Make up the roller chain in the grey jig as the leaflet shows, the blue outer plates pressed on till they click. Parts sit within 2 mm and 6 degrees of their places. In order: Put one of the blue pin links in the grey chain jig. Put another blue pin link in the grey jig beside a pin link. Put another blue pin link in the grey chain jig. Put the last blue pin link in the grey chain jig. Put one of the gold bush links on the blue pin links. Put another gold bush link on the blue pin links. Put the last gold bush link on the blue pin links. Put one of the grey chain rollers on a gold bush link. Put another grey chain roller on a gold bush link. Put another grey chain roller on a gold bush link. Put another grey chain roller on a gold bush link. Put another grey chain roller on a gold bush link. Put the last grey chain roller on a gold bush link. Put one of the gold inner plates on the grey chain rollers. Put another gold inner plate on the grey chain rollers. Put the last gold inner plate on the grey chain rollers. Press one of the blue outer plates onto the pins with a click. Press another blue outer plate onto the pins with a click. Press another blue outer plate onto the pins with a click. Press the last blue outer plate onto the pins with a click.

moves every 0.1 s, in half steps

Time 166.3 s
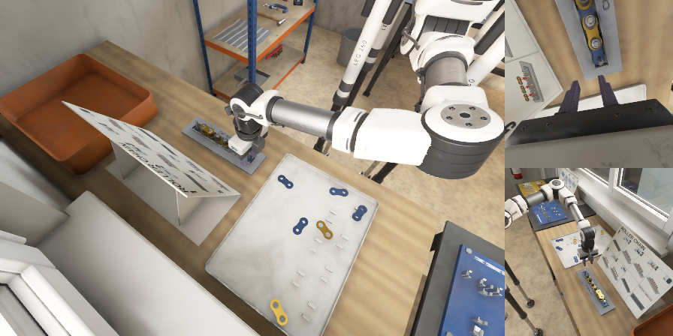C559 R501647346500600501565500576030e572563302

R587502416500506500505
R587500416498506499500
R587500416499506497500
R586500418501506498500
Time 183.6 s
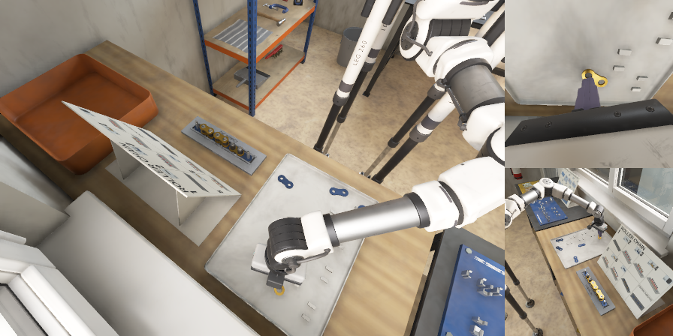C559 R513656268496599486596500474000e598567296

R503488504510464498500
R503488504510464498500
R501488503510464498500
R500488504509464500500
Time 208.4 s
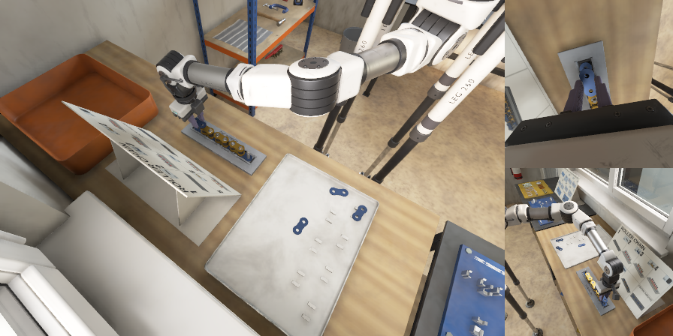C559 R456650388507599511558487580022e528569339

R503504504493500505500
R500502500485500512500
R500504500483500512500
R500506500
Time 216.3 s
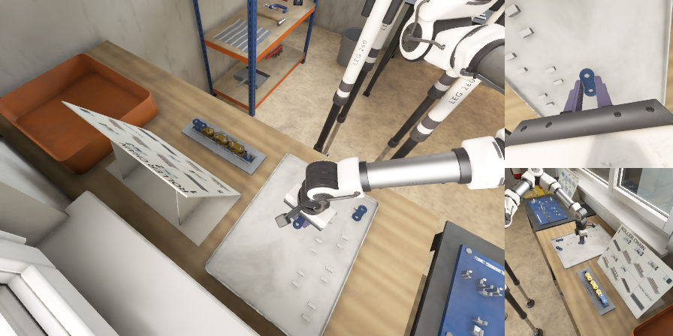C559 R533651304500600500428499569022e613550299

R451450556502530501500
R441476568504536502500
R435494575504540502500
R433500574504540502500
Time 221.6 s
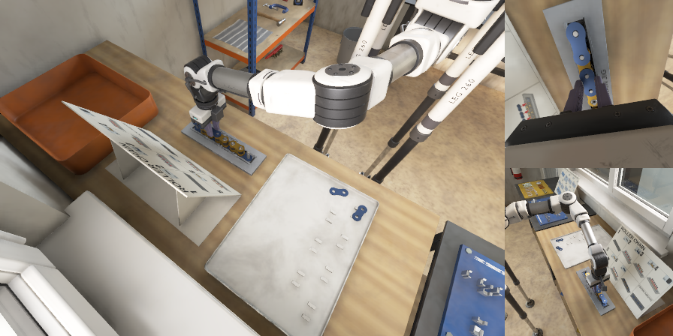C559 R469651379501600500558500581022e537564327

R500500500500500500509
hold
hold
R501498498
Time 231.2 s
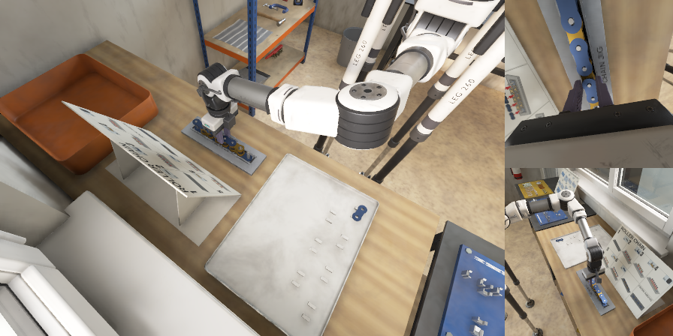C559 R478651372501600501559499581025e546567318

R499496502
hold
hold
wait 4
R499500502499500502514
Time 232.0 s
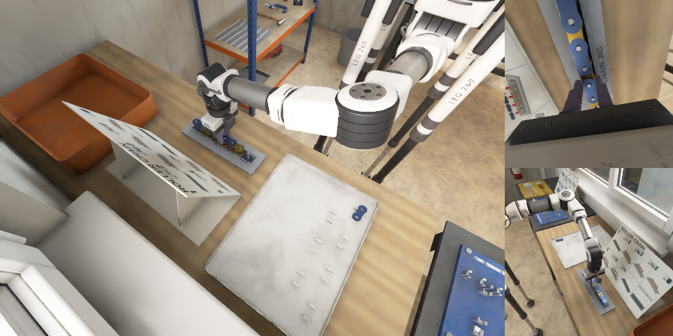C559 R478651372501600501559499581025e546567318

R499500502499500502510
hold
hold
hold
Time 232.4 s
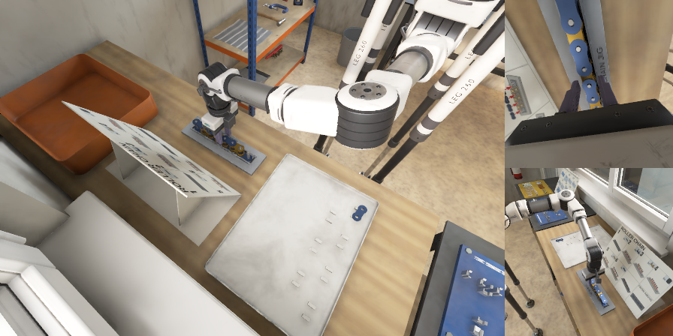C559 R478651373500600500559500581035e545566318

hold
R502498496
R511488492500498500500
R526476484500494500500
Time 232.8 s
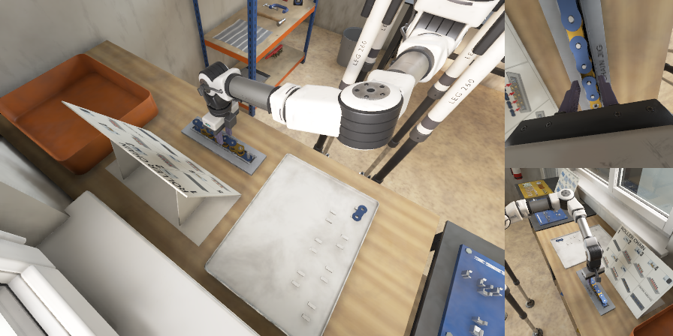C559 R479650372500600501558500581035e546566318

R552478468500482500504
R576488451500470500500
R592496443500464500500
R594498442501462498500e593488449
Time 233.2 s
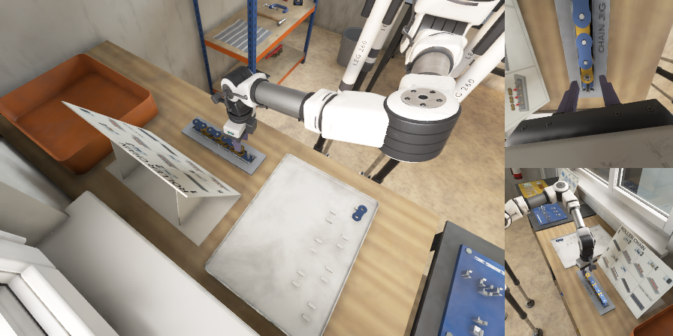C559 R495647362499600500540500592039e560561309

R593500444501462498497
R592502443500462500500
R594502442500462500500
R594500442501462498500
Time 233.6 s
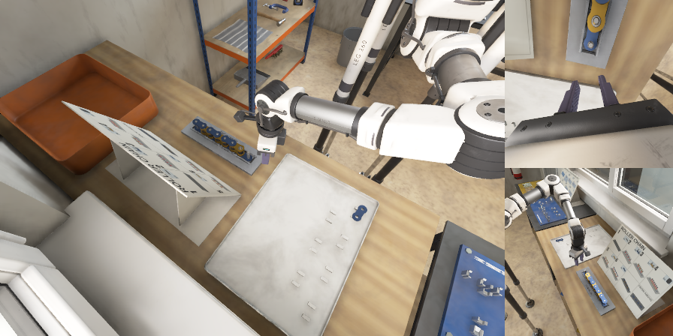C559 R514647350499600501513499599036e581558300

R594500442501462498500
R594500442499462497500
R594500442498462499500
R594502442500462500500
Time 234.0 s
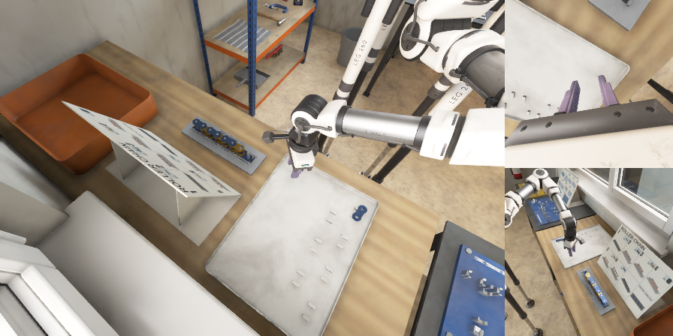C559 R534647339499600500486500599036e604554298

R595502441500462500500
R594500442501462498500
R594500442501462498500
R594500442499462497500
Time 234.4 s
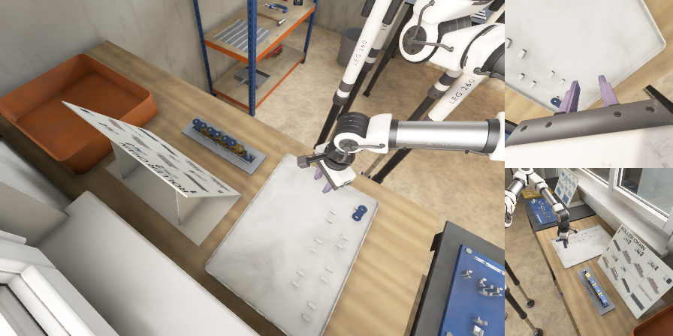C559 R553647326500600501459499591036e629551302

R596500443498462499500
R594500442500464500500
R592502443500464500500
R584506449501466498500
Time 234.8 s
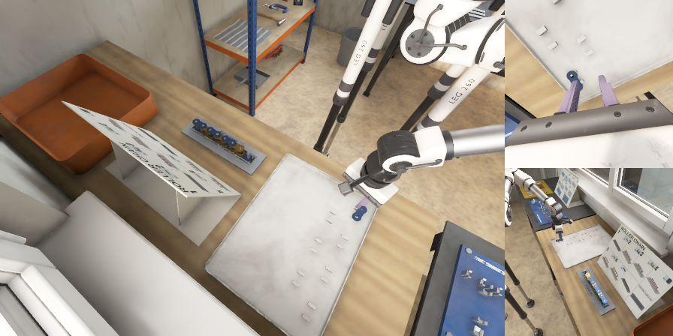C559 R572647315499600501437499577036e651547312

R561512464501474498500
R536516478498484499500
R513514491498492499500
R506508496500496500500
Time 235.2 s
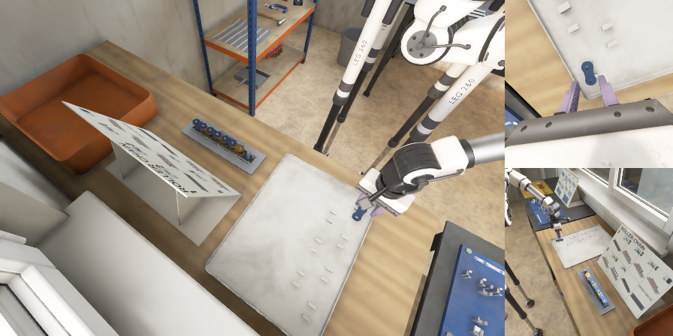C559 R579650311500600501429500570036e658547317

hold
hold
hold
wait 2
R497510501
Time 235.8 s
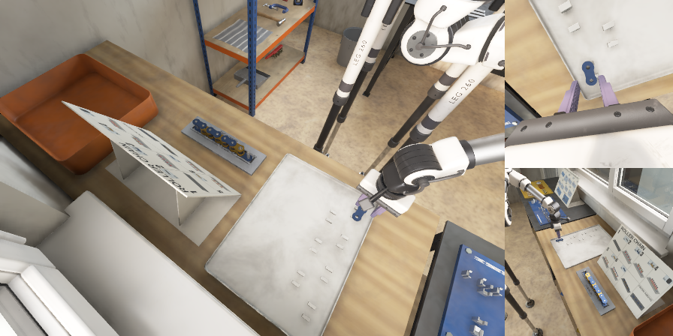C559 R579650311500600501428499570036e658548317

R497522501
R497532501
R498534499498500499500
R498530499
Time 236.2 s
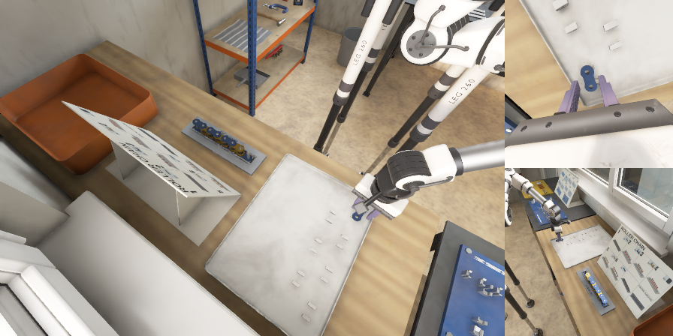C559 R579657311500600500428500570036e657552315

R500524500
R500516500
R500508500
R500502500
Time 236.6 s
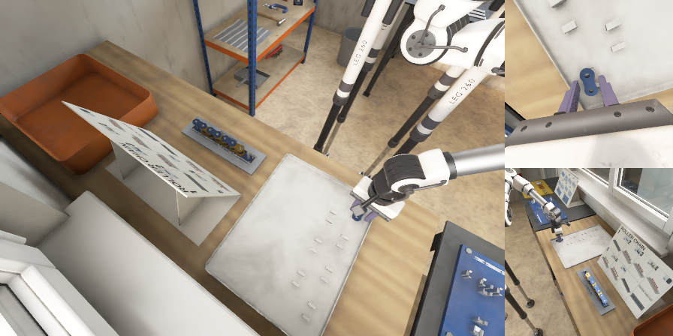C559 R579659311500600500428500570036e656554314

hold
R500500500500500500464
hold
hold
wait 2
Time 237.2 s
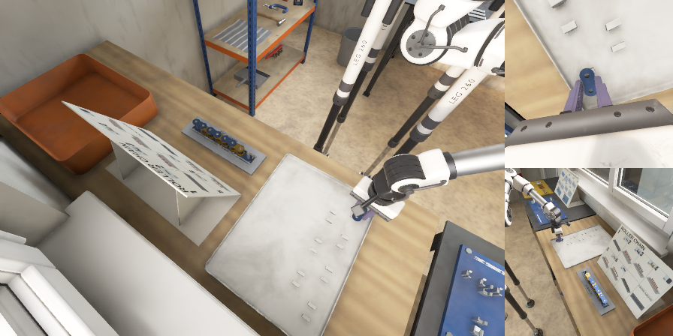C559 R579659311500600500428500570022e656554314

hold
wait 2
R500478500
R496454503
R483436512500504500500
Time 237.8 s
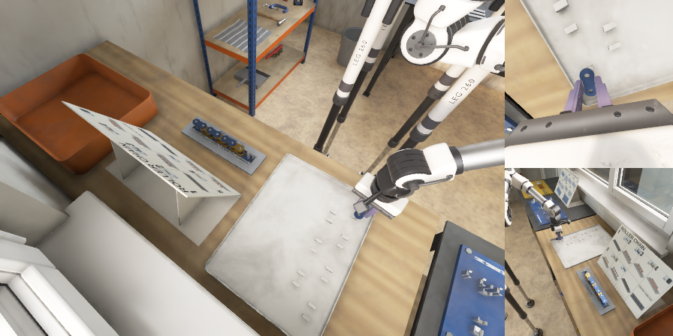C559 R578653311500600500428500570022e657551315

R464438522502512501500
R440460534502524501500
R422486543504534502500
R416498547504540502500
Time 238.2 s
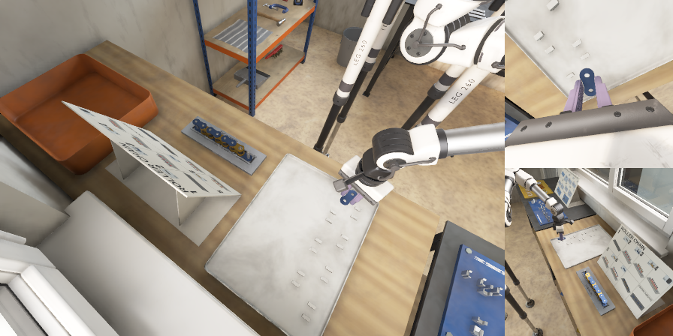C559 R565646319499600501443498582022e648547311

R416500547503540504500
R416500550503540504500
R416500550504540502500
R416500550504540502500
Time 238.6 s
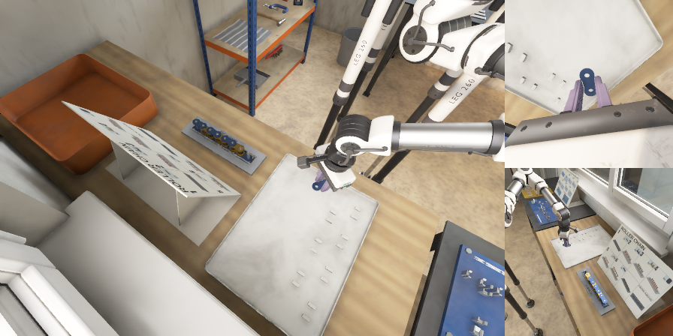C559 R548646329499600504469496595022e630551302

R416500550504540502500
R416500550504540502500
R416498550504540502500
R417498548504540502500
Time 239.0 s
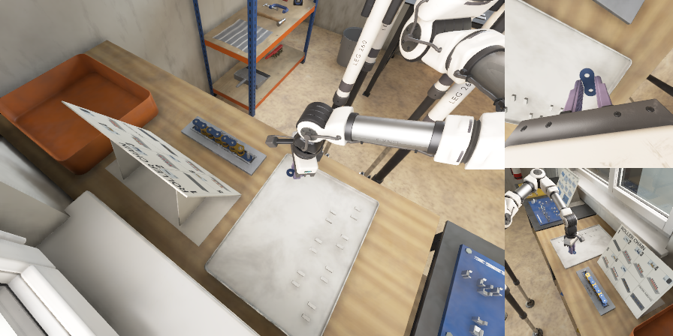C559 R531646339499600507498493600022e610555298

R417500548504540500500
R416500550504540500500
R418500550503540499500
R419500549502540501500
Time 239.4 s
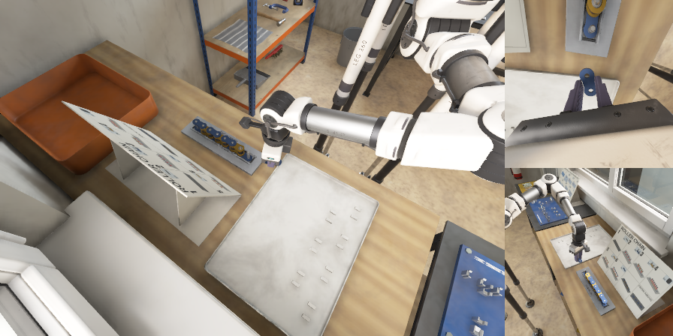C559 R514646349502600509526491596022e588559298

R419498549504540502500
R418498546504540500500
R423500546503538499500
R442504535503530499500
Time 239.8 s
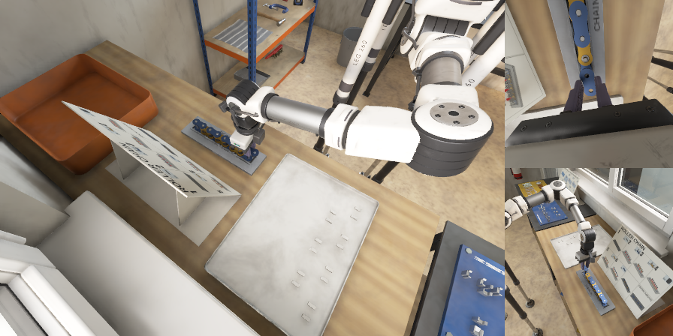C559 R498646358505599510552488585022e569563304

R464508522502520501500
R482508509502510501500
R491504504
hold
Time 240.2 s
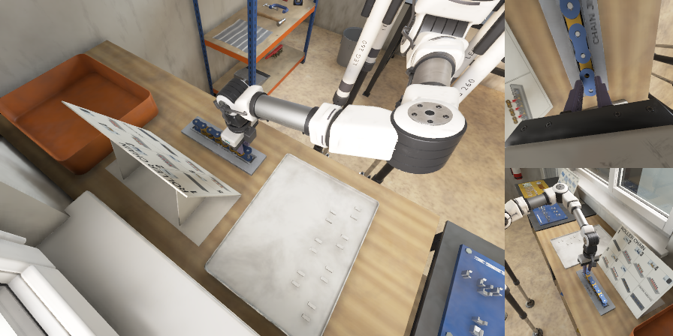C559 R494648360506599511557487581022e563565306

hold
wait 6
R500502500498502499500
R500504500
R500506500
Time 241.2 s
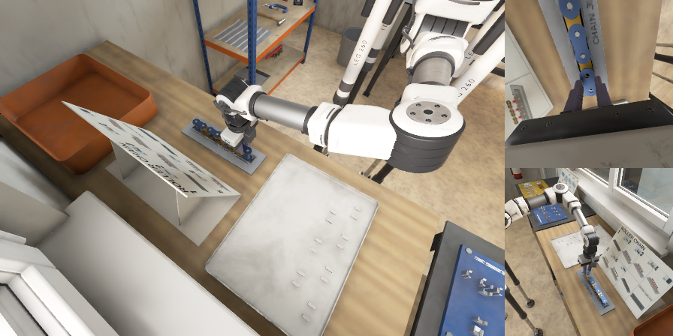C559 R494648360506599510558488581022e563565306

R502508501499500502500
R503506504496500503500
R503504504493500505500
R499502502486500511500
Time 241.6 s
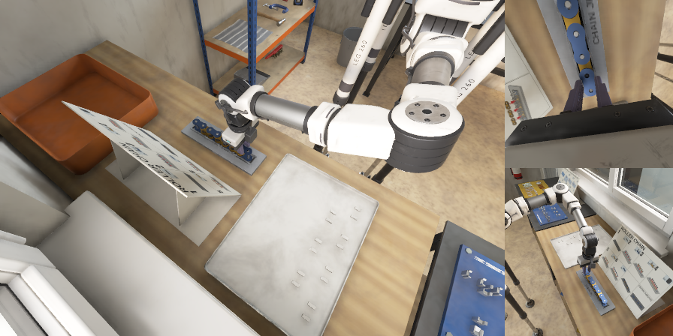C559 R495649361504600508558491581022e563565307

R500504500485500512500
R500506500489500508500
R500510500
R500510500
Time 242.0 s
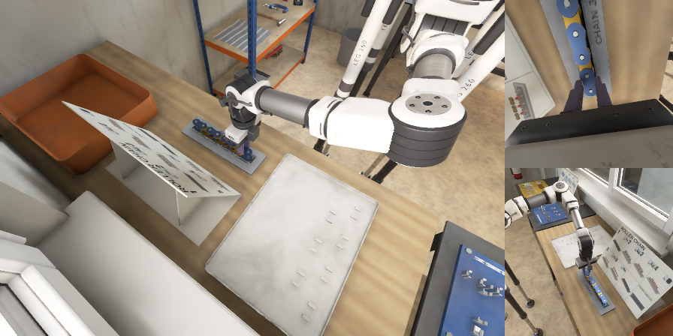C559 R495651361499600500558501581022e562562307

R500508500
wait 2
R498502499
R498496499
hold
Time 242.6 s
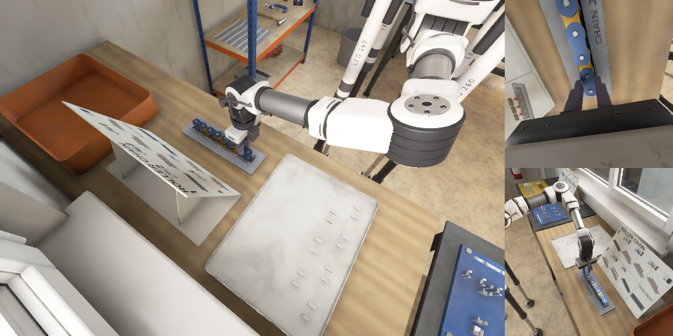C559 R495651361499600500558501581022e562563307

R500496500
hold
hold
hold
R500500500
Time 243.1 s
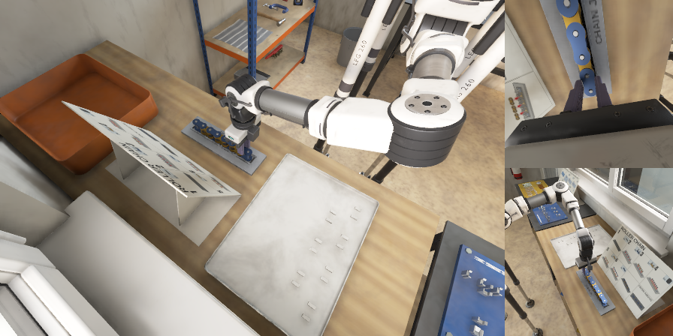C559 R495651361499600500558501581022e562562307

R500502500500500500514
R500500500500500500509
hold
hold
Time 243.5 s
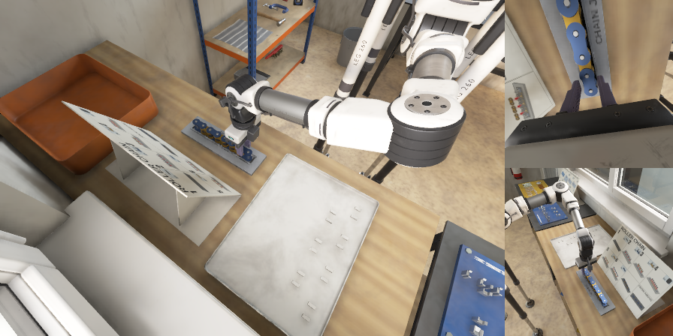C559 R495651361499600500558501581031e562562307

R500498500
R500482500
R501460503
R508434511
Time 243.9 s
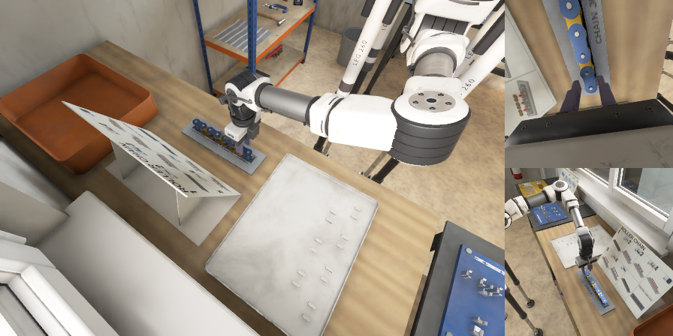C559 R495647361499600500558501581031e563560307

R516416522500500500529
R527414536
R531426545
R526448538
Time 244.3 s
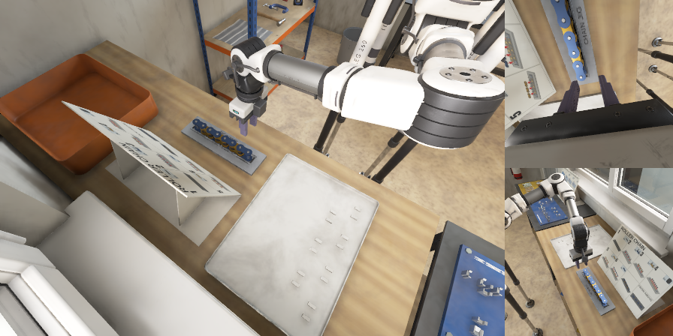C559 R499630367498600500558501581044e565551308

R517468524501500498500
R509486513
R504494506
R501498503
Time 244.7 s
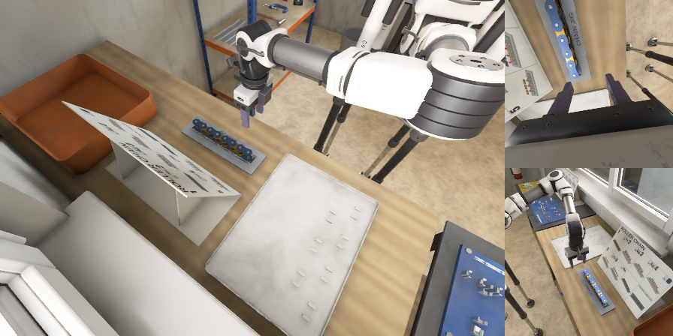C559 R502626371499600500558501581060e565548309

hold
hold
hold
hold
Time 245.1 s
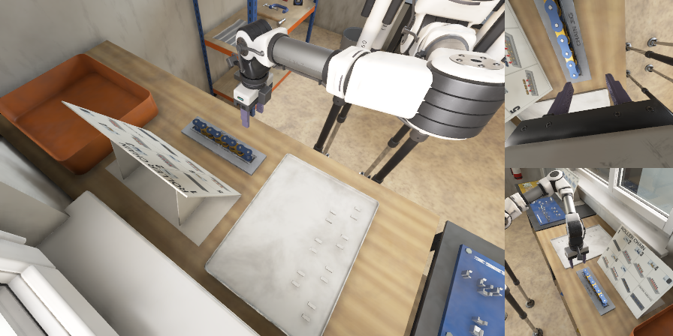C559 R502626371499600500558501581060e565548309

hold
hold
hold
hold
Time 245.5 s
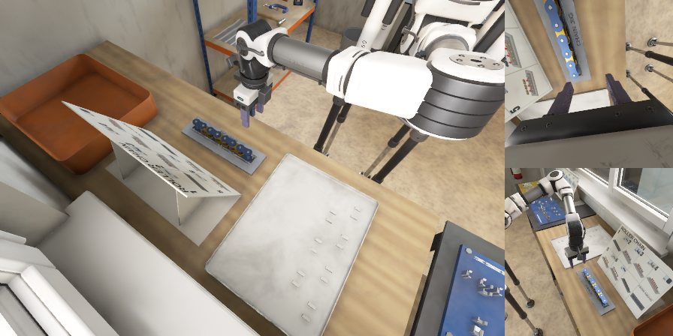C559 R502626371499600500558501581060e565548309

done
